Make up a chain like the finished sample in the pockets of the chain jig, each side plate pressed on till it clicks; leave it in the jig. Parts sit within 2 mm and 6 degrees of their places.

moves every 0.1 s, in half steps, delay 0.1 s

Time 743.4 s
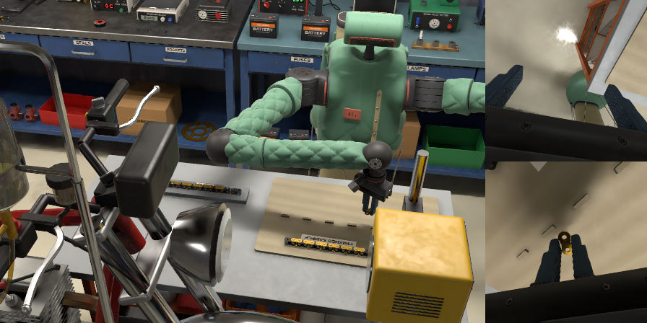C537 R591822605500600500426500567015e478788652 L700770602499600499401499513110e783769679

R401498536502526500500
R401496536502526500500
R401500538500526500500
R403500538500526502500
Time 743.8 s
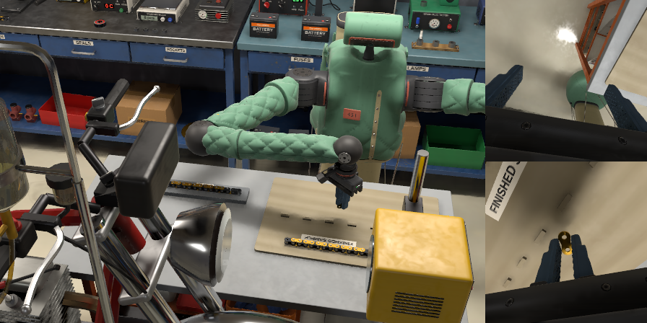C537 R571822613501600500440500580015e461789665 L700770602499600499401499513110e783770679

R401500538500526502500e433504571
R405498535502526500500e440502572
R401496536500526500500
R399500536500526500500
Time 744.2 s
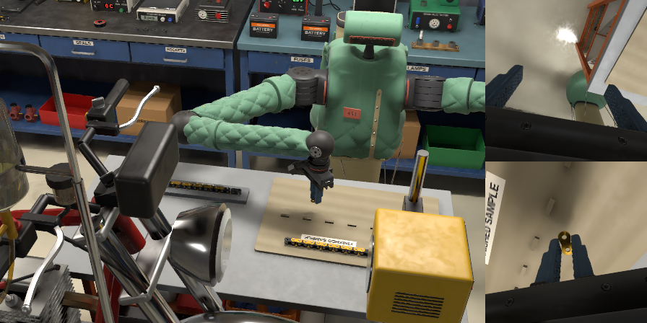C537 R551822620501600501457500590015e445789681 L700771602499600499401499513110e783769679

R400496534500526500500
R401498536502526500500
R401496536500526502500e454506583
R401498536500526502500e457502587
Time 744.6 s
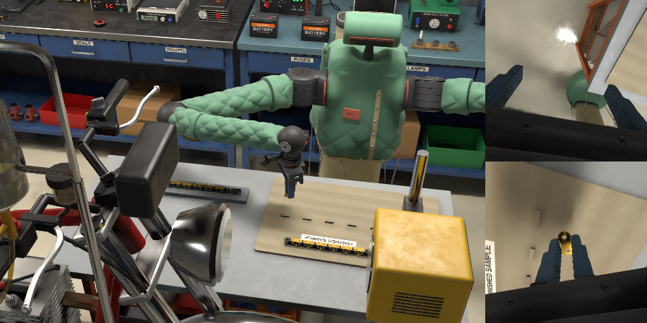C537 R533822626501600500472500596015e433792700 L700770602499600499401499513110e783770679

R403498536500526500500
R401500536500526500500
R402498534500526500500
R403498536500526500500
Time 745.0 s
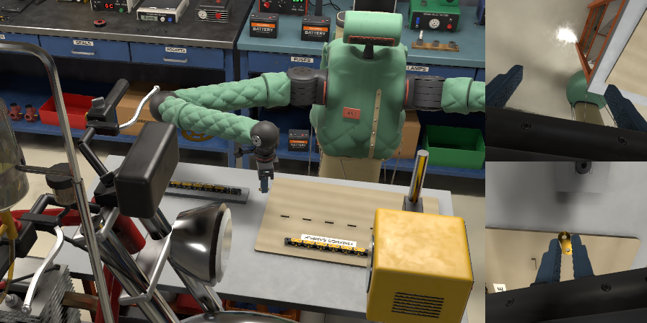C537 R510822634501600500493500600015e424793720 L700770602499600499401499513110e783769679

R405498535500526500500
R411506534500524502500
R426514527500520502500
R447518520500516500500
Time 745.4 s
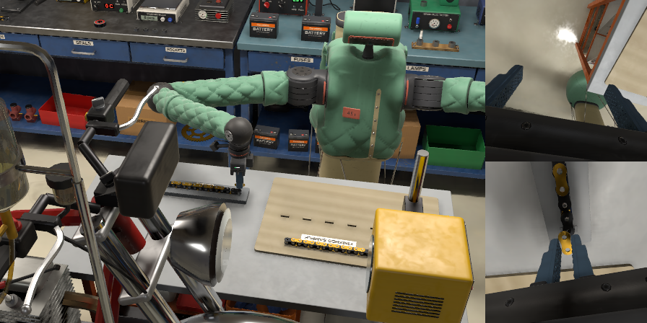C537 R492823640501600500509500600015e418795739 L700770602499600499401499513110e783769679

R464516515500512500500
R483508507
R496500503
hold
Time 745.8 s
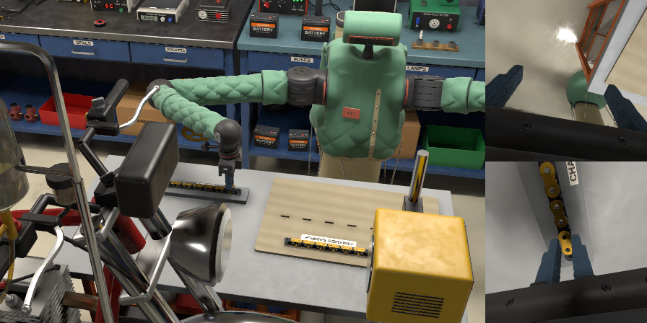C537 R484826642501600500518500598015e417796747 L700770602499600499401499513110e783769679

hold
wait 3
R504496501
hold
hold
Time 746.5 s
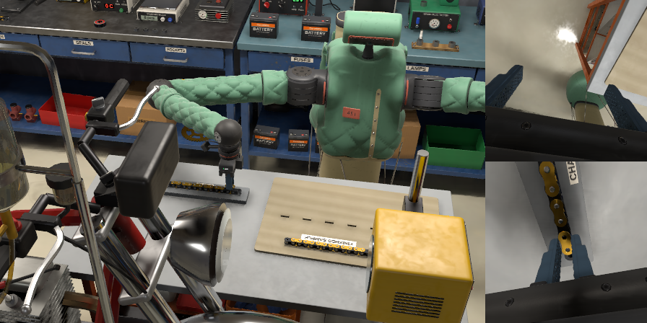C537 R484826642501600500518500598015e417796747 L700770602499600499401499513110e783769679

hold
R502500502
R502502502
R502504500
R502504500
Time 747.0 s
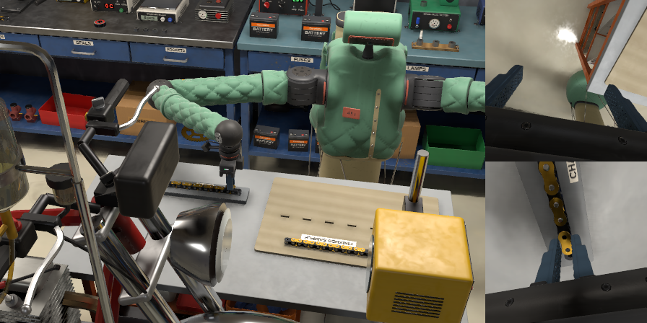C537 R484827642501600500518500598015e417796747 L700770602499600499401499513110e783769679

hold
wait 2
R501498504
hold
R501498504
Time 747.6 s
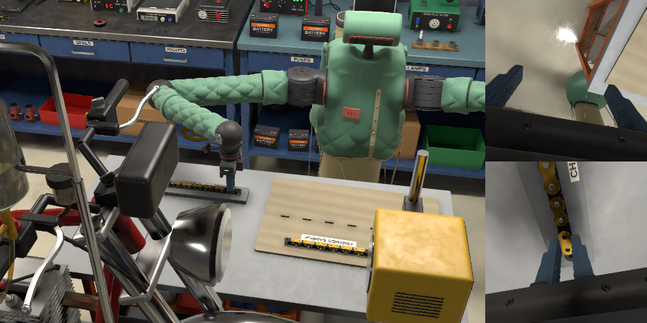C537 R484828642501600500518500598015e417796747 L700770602499600499401499513110e783769679

hold
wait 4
R500498500
hold
hold
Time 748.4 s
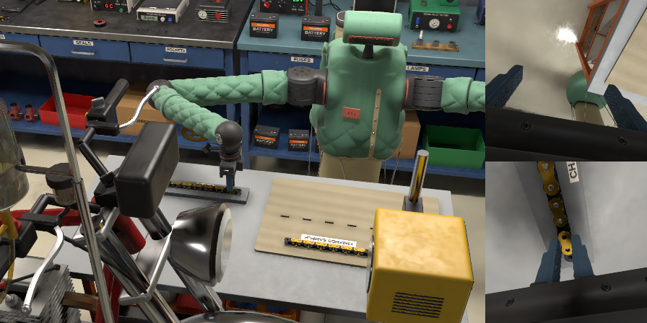C537 R484828642501600500518500598015e417796747 L700770602499600499401499513110e783769679

hold
R501498504
hold
R500500502
hold
R500500502
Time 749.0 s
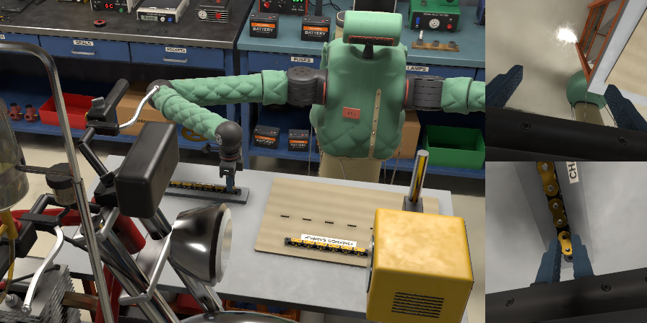C537 R484828642501600500518500598015e417797747 L700770602499600499401499513110e783769679

hold
R500500502
hold
R502500502
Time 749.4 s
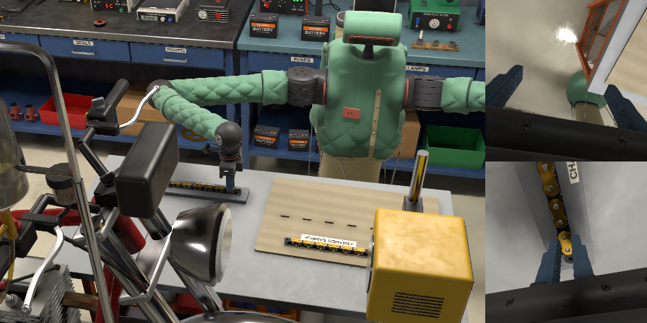C537 R484829642501600500518500598015e417797747 L700770602499600499401499513110e783769679

R502500502
hold
R500500502
hold
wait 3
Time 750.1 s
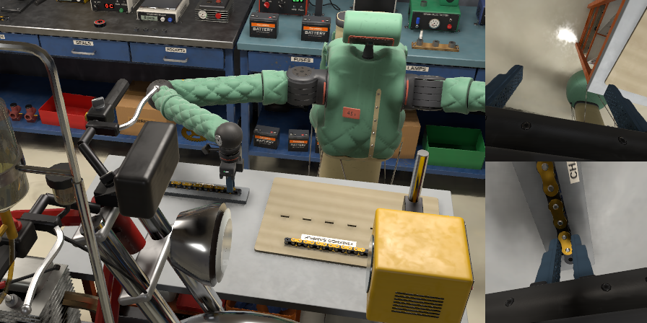C537 R484829642501600500518500598015e417797747 L700770602499600499401499513110e783769679

hold
hold
R500502502
R500504502
R500504502
R500506502
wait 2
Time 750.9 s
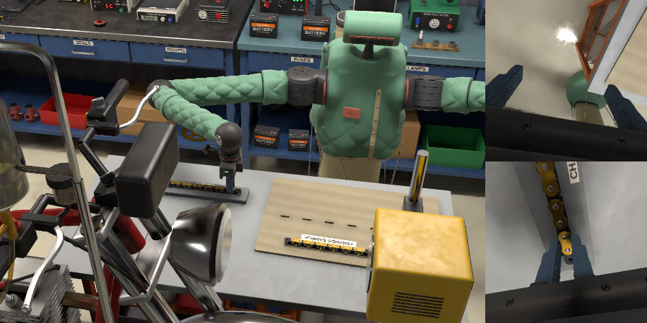C537 R484829642501600500518500598015e417797747 L700770602499600499401499513110e783769679

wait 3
R500504502
R500502502
R500500502
hold
R502498502
hold
hold
